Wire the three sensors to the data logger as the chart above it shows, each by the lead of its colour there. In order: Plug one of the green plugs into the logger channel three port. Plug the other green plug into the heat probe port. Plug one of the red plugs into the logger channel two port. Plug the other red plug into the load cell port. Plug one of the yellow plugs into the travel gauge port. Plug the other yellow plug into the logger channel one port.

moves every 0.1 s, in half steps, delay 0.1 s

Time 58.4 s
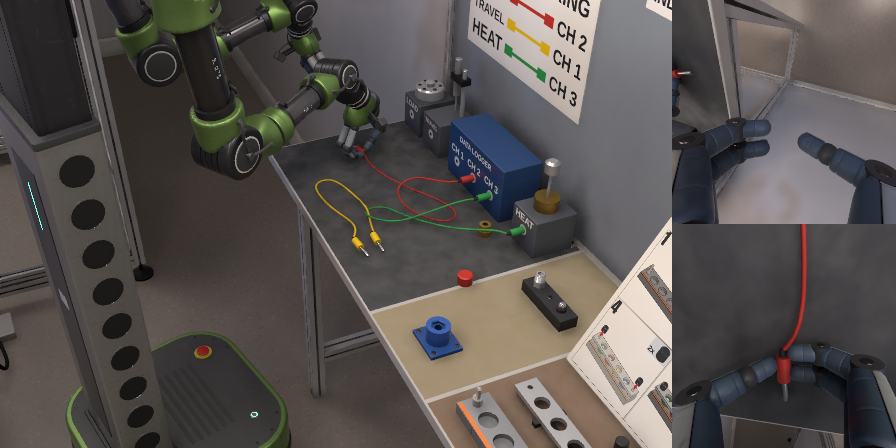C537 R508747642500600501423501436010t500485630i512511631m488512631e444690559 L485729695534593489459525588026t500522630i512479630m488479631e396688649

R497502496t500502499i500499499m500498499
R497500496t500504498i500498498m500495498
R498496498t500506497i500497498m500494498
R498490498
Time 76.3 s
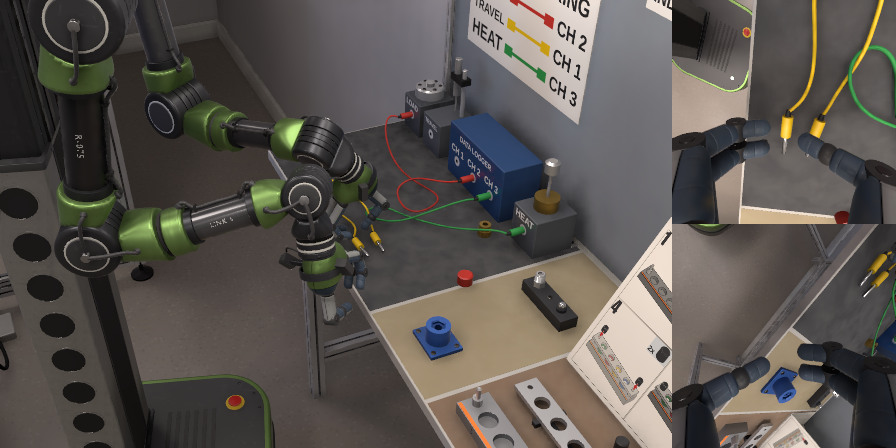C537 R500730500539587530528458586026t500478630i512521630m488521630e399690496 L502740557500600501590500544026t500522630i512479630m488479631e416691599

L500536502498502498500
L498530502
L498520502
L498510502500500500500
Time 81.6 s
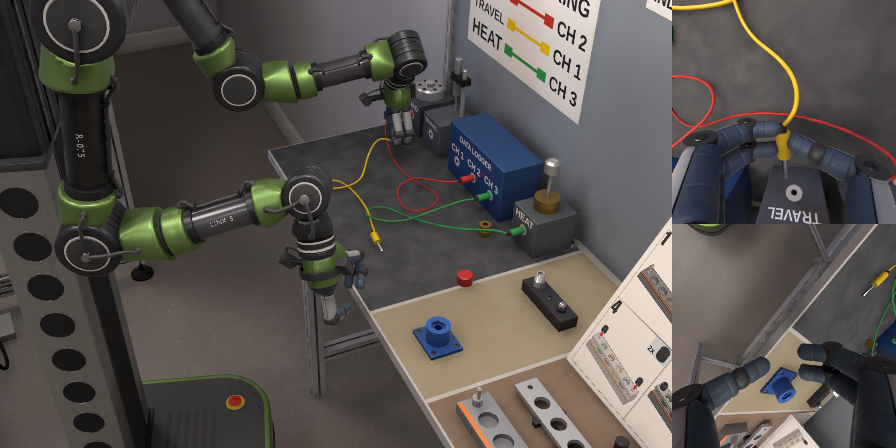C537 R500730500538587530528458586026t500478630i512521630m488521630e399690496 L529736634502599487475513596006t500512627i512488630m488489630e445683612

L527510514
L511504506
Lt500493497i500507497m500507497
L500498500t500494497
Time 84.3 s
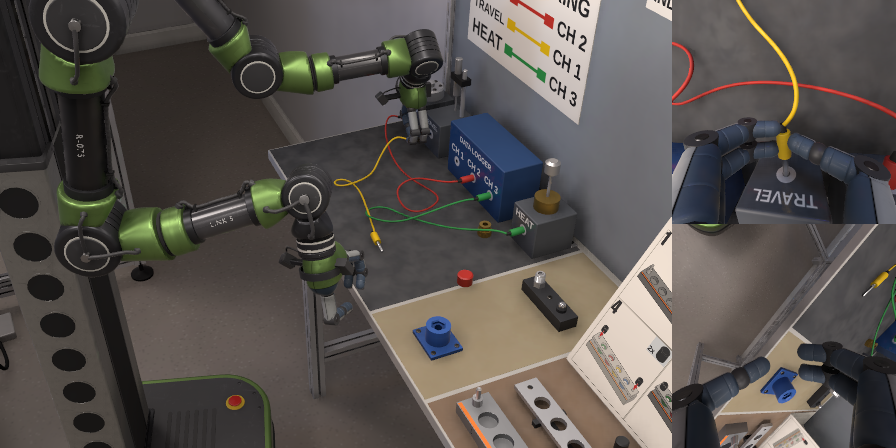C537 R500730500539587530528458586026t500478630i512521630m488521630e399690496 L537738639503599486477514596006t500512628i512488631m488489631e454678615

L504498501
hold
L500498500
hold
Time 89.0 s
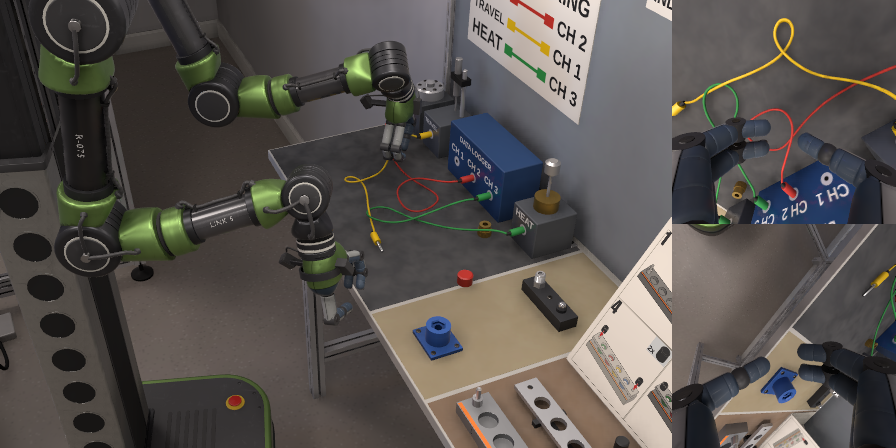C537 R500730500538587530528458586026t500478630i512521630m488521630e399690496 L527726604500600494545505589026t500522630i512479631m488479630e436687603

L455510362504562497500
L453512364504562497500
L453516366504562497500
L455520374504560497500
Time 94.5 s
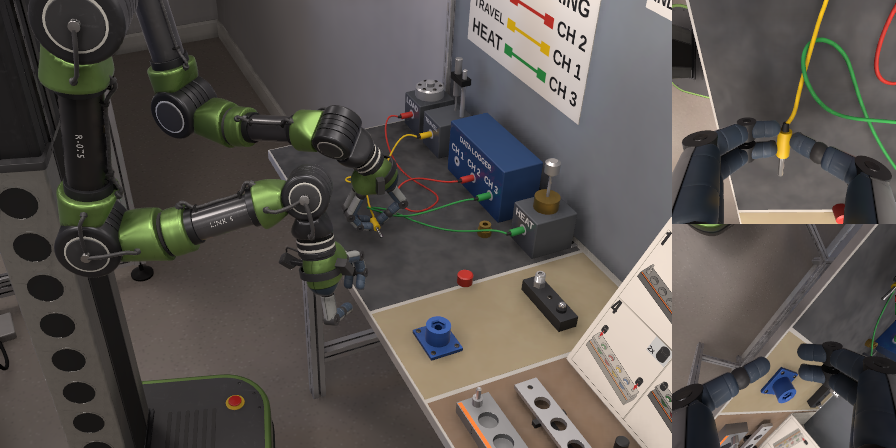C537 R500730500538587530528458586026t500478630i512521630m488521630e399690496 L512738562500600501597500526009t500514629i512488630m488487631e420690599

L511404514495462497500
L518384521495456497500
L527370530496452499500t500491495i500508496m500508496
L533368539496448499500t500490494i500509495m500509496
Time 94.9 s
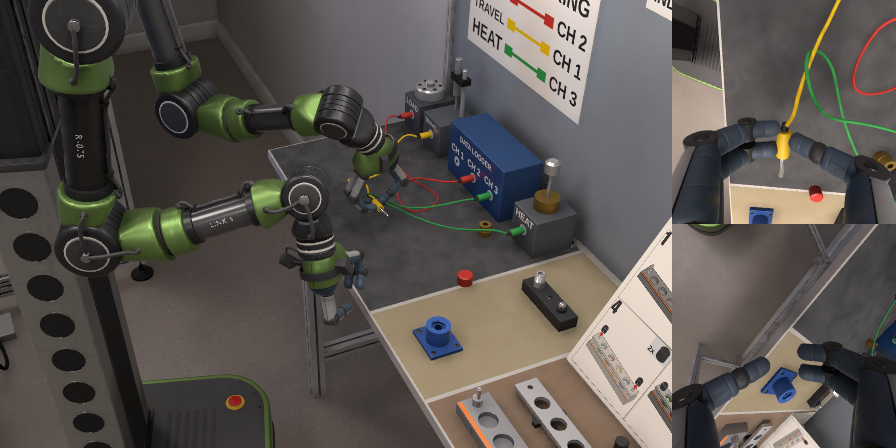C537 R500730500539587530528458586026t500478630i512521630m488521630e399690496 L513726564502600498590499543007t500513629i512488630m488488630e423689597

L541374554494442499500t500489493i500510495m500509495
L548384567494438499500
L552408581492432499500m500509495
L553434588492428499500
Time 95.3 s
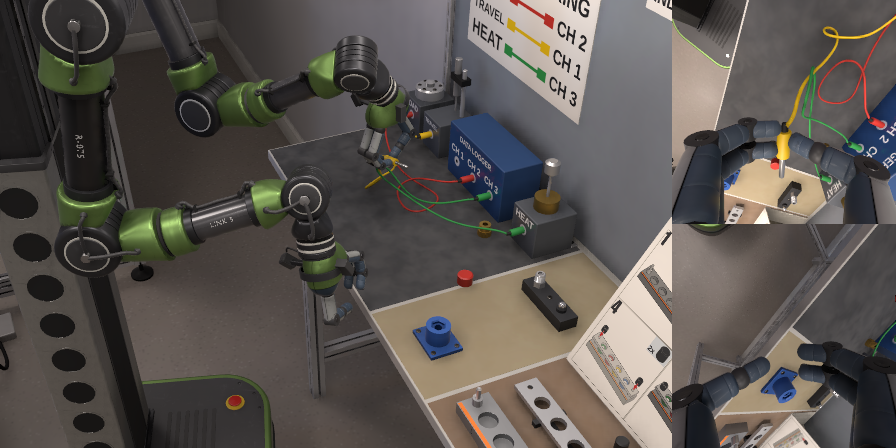C537 R500730500539587530528458586026t500478630i512521630m488521630e399690496 L520705571504600495573500569007t500512628i512489630m488488630e434686594

L546470596492424499500
L541502599492424501500t500490494i500509495m500508496
L534542596490424504500t500493496i500507496m500506497
L531576586490426504500
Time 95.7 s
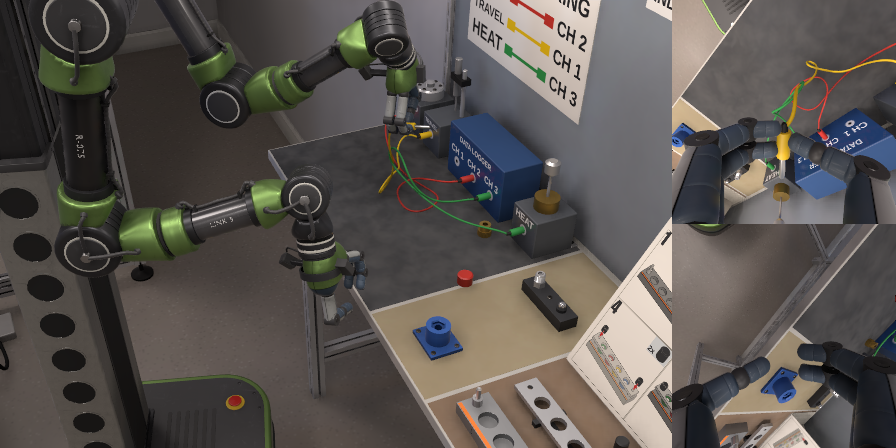C537 R500730500538587530528458586026t500478630i512521630m488521630e399690496 L529698586506599492538505592007t500512628i512489630m488488630e445682595

L526606573491430506500
L524622559493434507500t500491496i500508496m500507497
L526630548493442507500t500490494i500509495m500508496
L529628540495450507500t500489493m500509495
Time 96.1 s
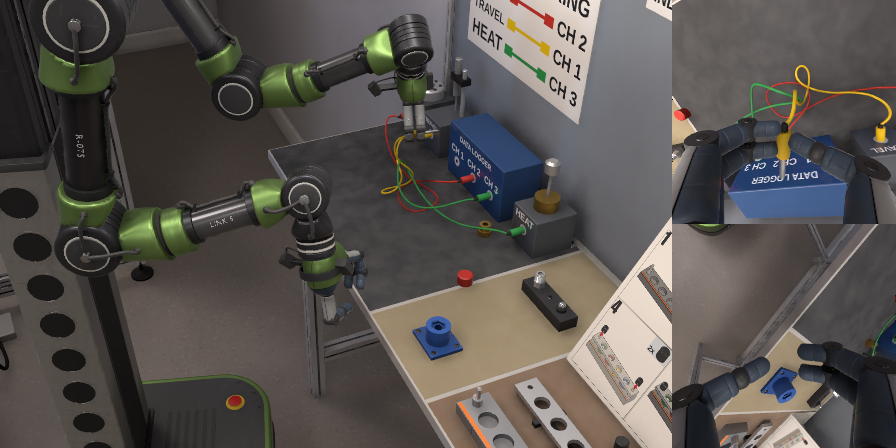C537 R500730500539587530528458586026t500478630i512521630m488521630e399690496 L534713599507599489498511599007t500513628i512489630m488488630e449681600

L536612537495460507500
L542588532497470505500
L541558528498480502500t500489494i500510494
L536536520500488500500
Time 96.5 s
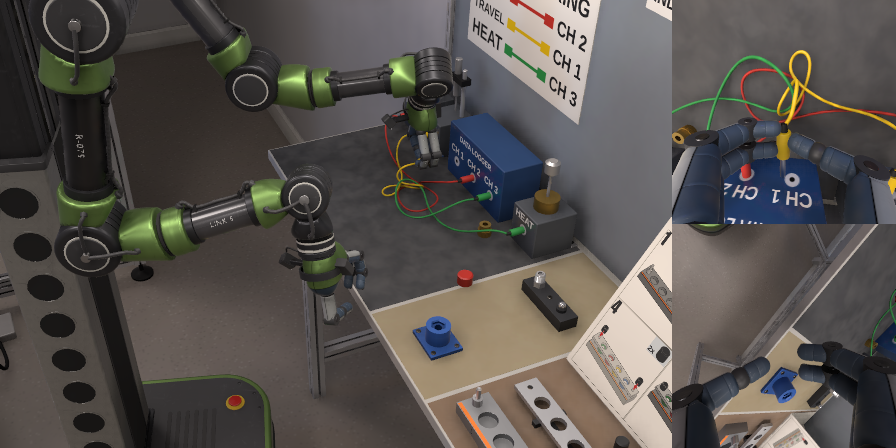C537 R500730500539587530528458586026t500478630i512521630m488521630e399690496 L540733605505599488472513595006t500512628i512489630m488488630e456677602

L522516513500494500500
L511506506t500491496i500509495m500508496
Lt500494497i500507496m500507497
hold
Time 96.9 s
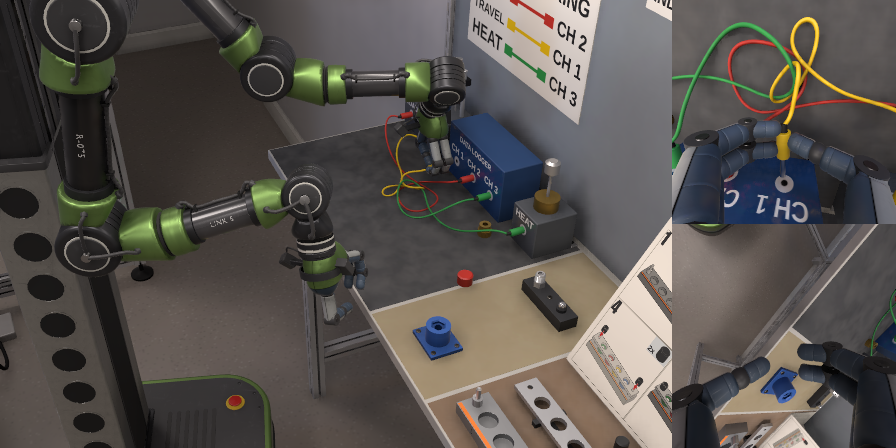C537 R500730500539587530528458586026t500478630i512521630m488521630e399690496 L545737608505599488467513593006t500512628i512489630m488488630e462673603

hold
L501500504500502500500
L503500508498506500500
L506500511498508500500
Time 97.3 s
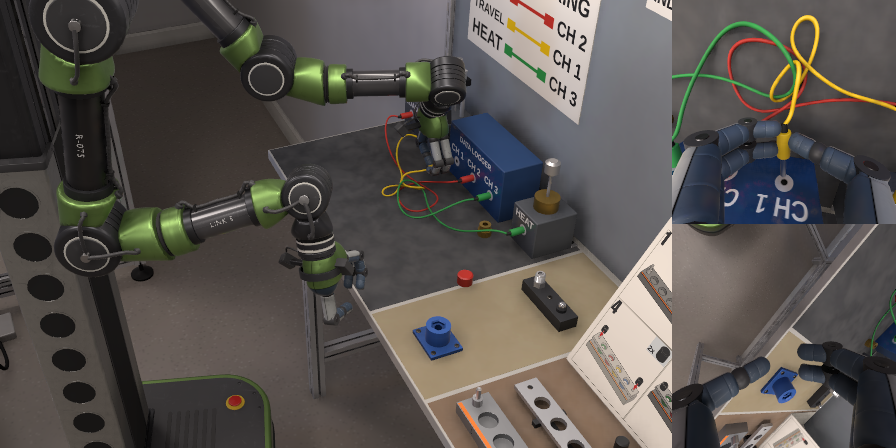C537 R500730500539587530528458586026t500478630i512521630m488521630e399690496 L545738608505599488467513594007t500512628i512489630m488488630e462673603

L508500511498508500500
L510500509
L509498507
L511498506
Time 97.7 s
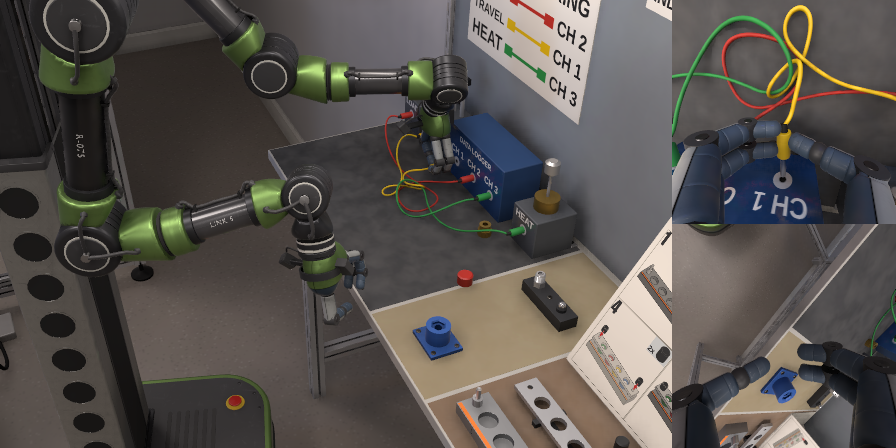C537 R500730500539587530528458586026t500478630i512521630m488521630e399690496 L547738610504599487471514595007t500512628i512489630m488488630e464671604

L509498505
L509498505
L507498505
L507498503
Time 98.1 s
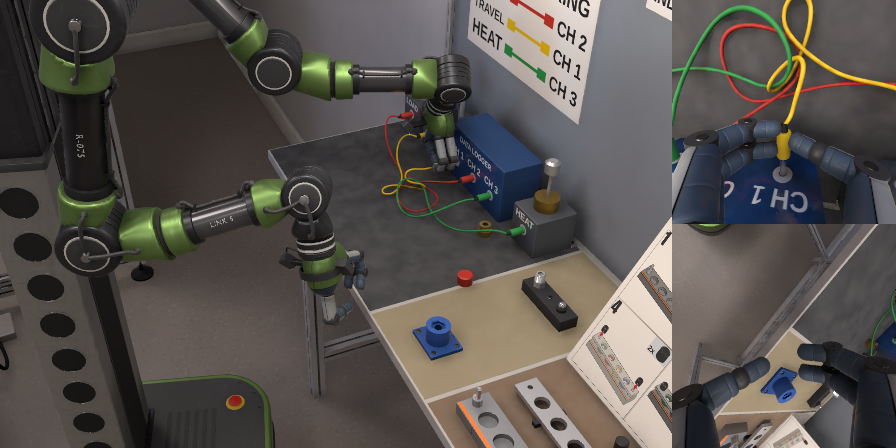C537 R500730500539587530528458586026t500478630i512521630m488521630e399690496 L549738610504599487471514595007t500512628i512489630m488488630e465670604

hold
hold
hold
L507498503t500491496i500508495m500508496
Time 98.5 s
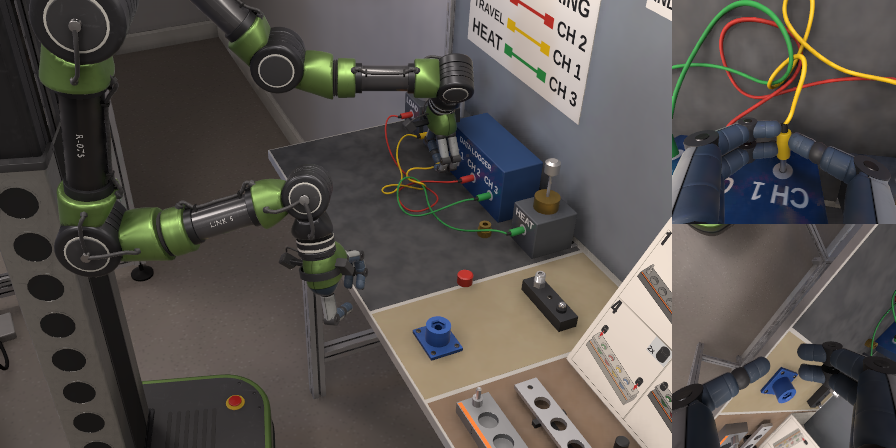C537 R500730500539587530528458586026t500478630i512521630m488521630e399690496 L550738611504599487471514595007t500512628i512489630m488488630e467669604

L515498508t500490495i500509495m500509495
L522498511
L524496512t500488493i500511493m500510494
L526498512t500487492i500512492m500512493
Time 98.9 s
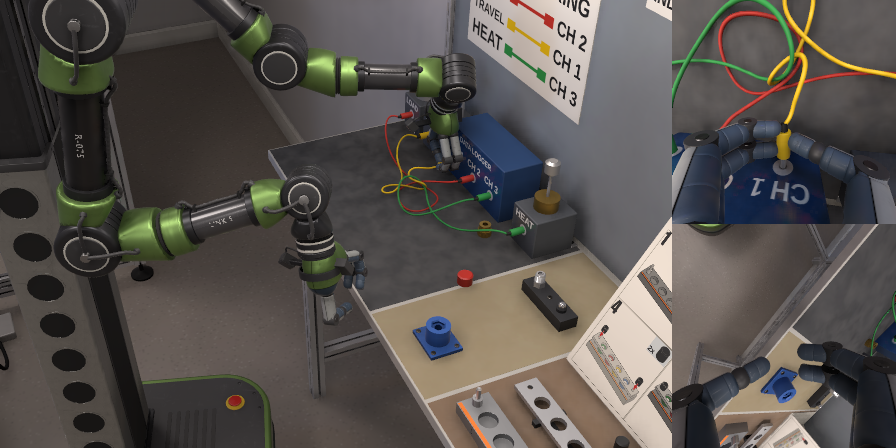C537 R500730500539587530528458586026t500478630i512521630m488521630e399690496 L552738612504599487471514595006t500512628i512489630m488488630e470666605

L529496513500498500500t500486491i500514492m500513493
Li500514491
hold
L505498503
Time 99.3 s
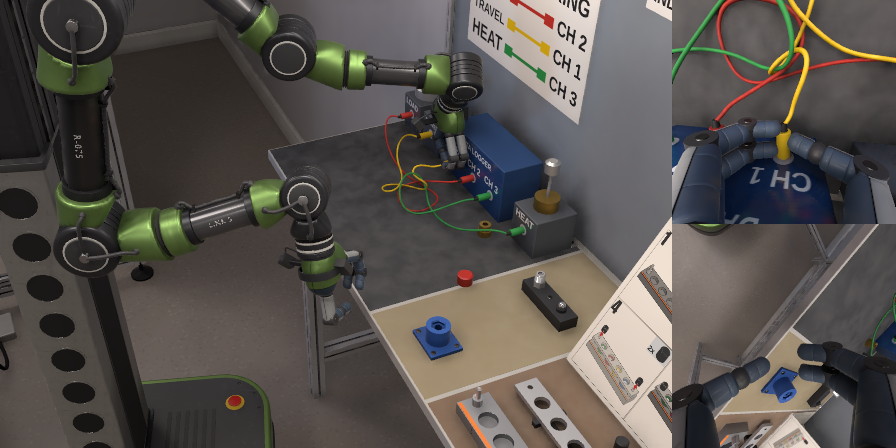C537 R500730500539587530528458586026t500478630i512521630m488521630e399690496 L554738613503599487471514595006t500512628i512489630m488488630e473663605

L498496502t500485489i500513492m500512493
L496496501
L494498499
hold
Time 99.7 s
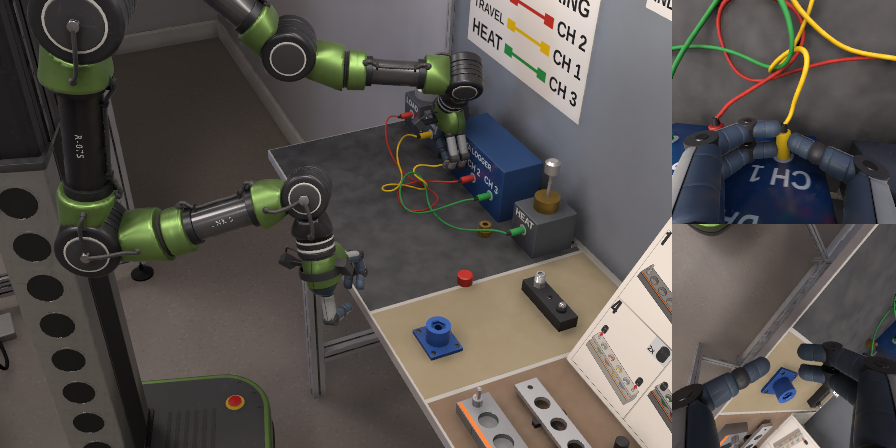C537 R500730500538587530528458586026t500478630i512521630m488521630e399690496 L554738613504599487470514595005t500511627i512489630m488488630e472664605

hold
Lt500487492i500512494m500511494
Lt500490494i500509495m500509495
Lt500489493i500510494m500510495
Lt500487492i500512494m500511494
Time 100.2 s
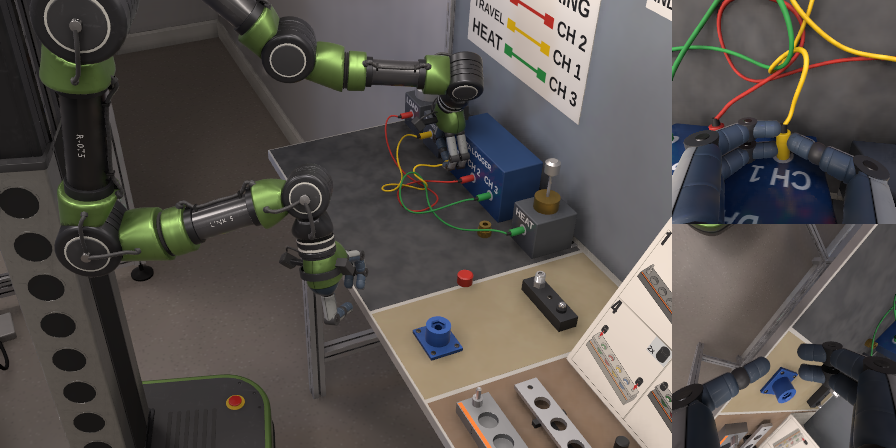C537 R500730500539587530528458586026t500478630i512521630m488521630e399690496 L554738613504599487470514595006t500511628i512489630m488488630e472664605

Lt500489493i500510495m500510495
Lt500497497i500502497m500502497
Lt500507501i500493500m500494500
Lt500510502i500490500m500491500
L496498501t500511502i500490501m500491501
Li500494501m500494501
Lt500503500i500498500m500498500
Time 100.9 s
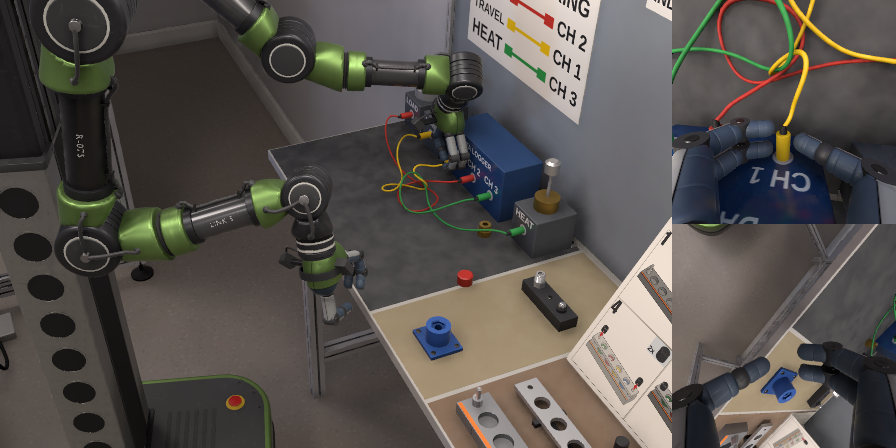C537 R500730500539587530528458586026t500478630i512521630m488521630e398690496 L554738612503599487470514595022t500520629i512481630m488481630e472664605

hold
L496494501t500499500
L494488499
L490478500
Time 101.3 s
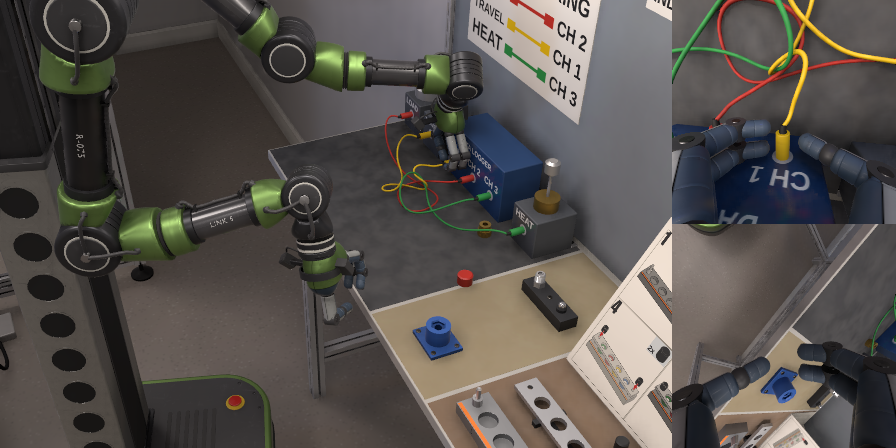C537 R500730500538587530528458586026t500478630i512521630m488521630e399690496 L554737613503599487470514594026t500522629i512479631m488479630e471665605

L486466498
L475458496502500498500t500506500i500494500m500494500
L460452490507498491500
L438458480515494483500t500508500i500492500m500492500
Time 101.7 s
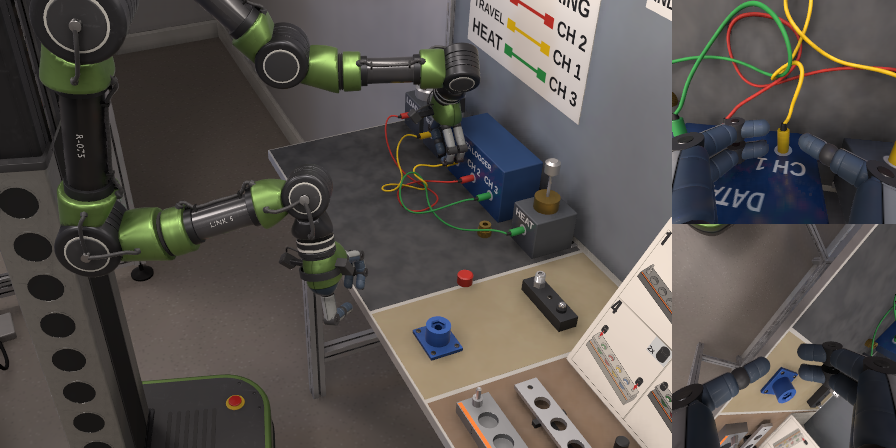C537 R500730500538587530528458586026t500478630i512521630m488521630e399690496 L552732612504599487470514595031t500525629i512477631m488477630e469667605

L417472467526492473500t500508502i500492502m500492502
L406488459529490467500
L406496457531490465500t500504501i500496501
L417498463525492467500
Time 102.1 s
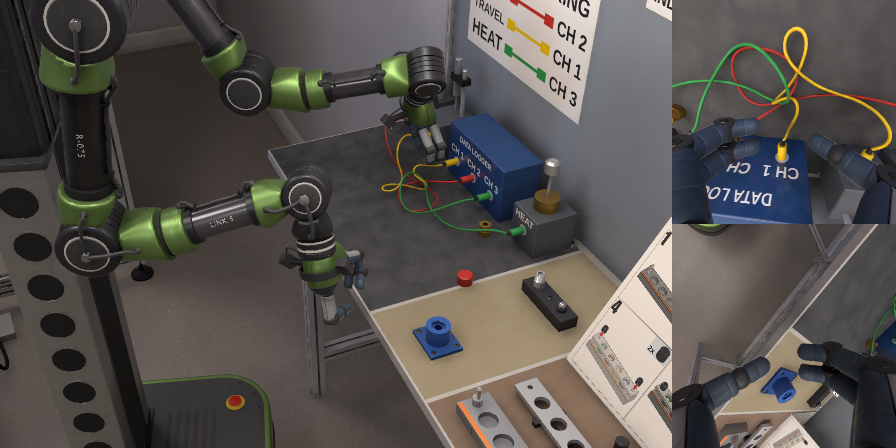C537 R500730500539587530528458586026t500478630i512521630m488521630e399690496 L537728607522597503467505594048t500534631i512468632m488468632e446682601

L430500469522492472500m500499500
L450500480515494481500
hold
L487500496503500495500
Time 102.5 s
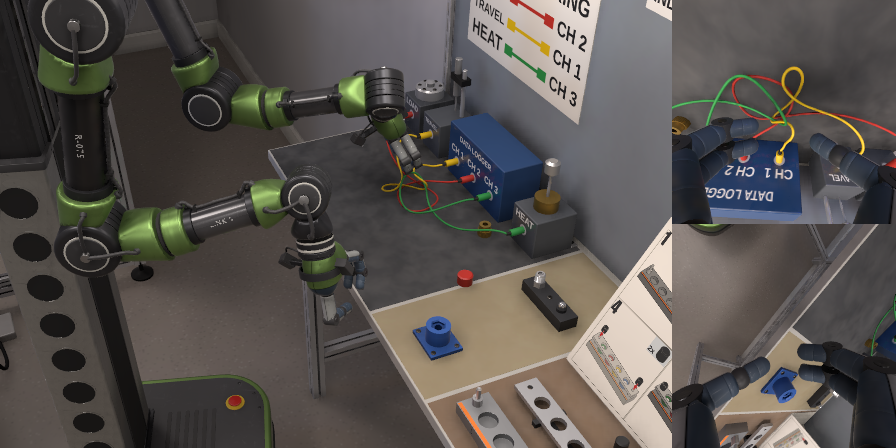C537 R500730500539587530528458586026t500478630i512521630m488521630e399690496 L529728603534593513464500593050t500534631i512467632m488467632e434687600

hold
hold
L498500500500500500500
hold
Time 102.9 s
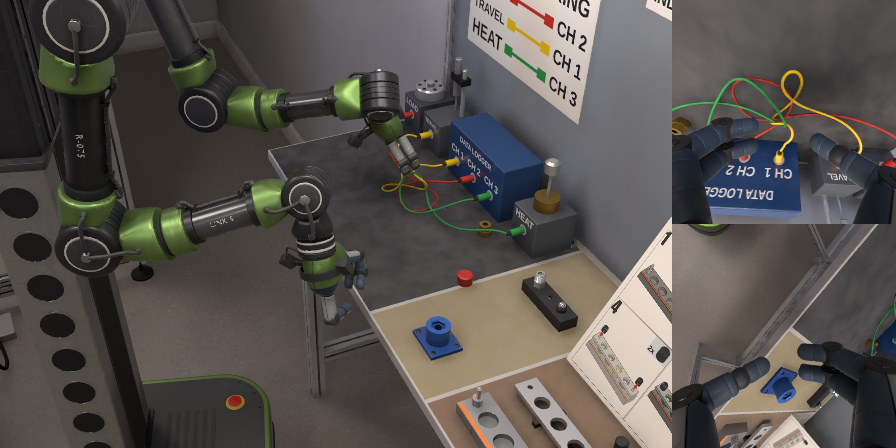C537 R500730500538587530528458586026t500478630i512521630m488521630e399690496 L528728603535593514464500593050t500534631i512467632m488467632e432688600

L498498500
hold
hold
hold
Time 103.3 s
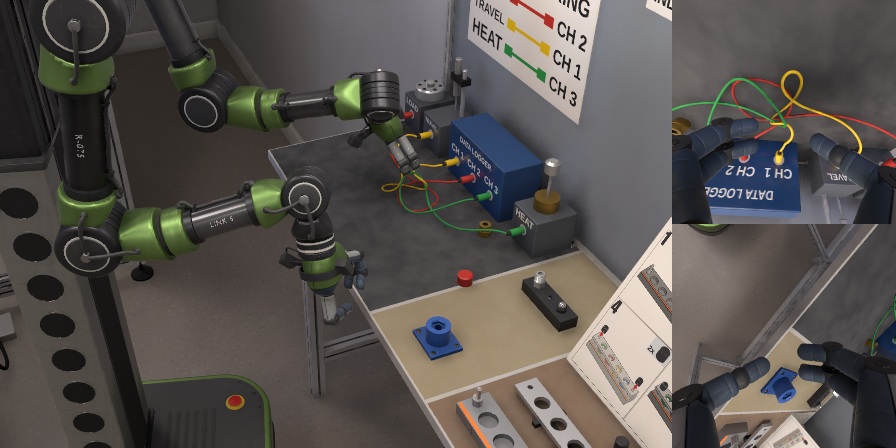C537 R500730500539587530528458586026t500478630i512521630m488521630e399690496 L528728603535593514464499593050t500534631i512467632m488467632e432687600

hold
hold
hold
hold
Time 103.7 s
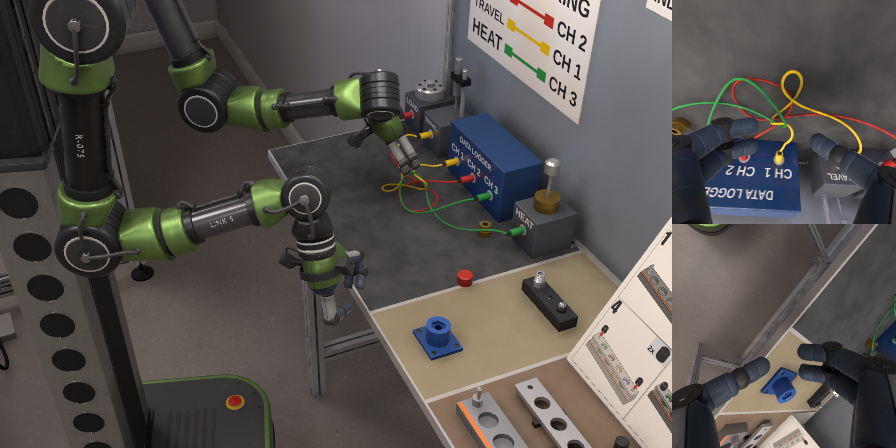C537 R500730500539587530528458586026t500478630i512521630m488521630e399690496 L528728603535593514464499593050t500534631i512467632m488467632e432687600

done
